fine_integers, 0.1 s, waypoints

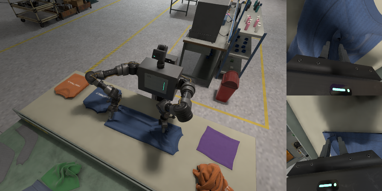R 459 -299 852, 66 0 -75, -75 -1 -66, 25. L 356 190 858, 16 10 -98, 87 45 19, 29. Base. Camera 1073 334 2016, -63 -30 -72, -45 89 2
45897,-29902,85158,-18158,17964,-6787,2471,35596,19014,85762,15854,25973,2622,2873,0,0,0

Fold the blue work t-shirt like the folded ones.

45111,-30314,86817,-18831,18630,-5934,2970,35599,19351,87266,16713,26055,1535,2962,66,0,1
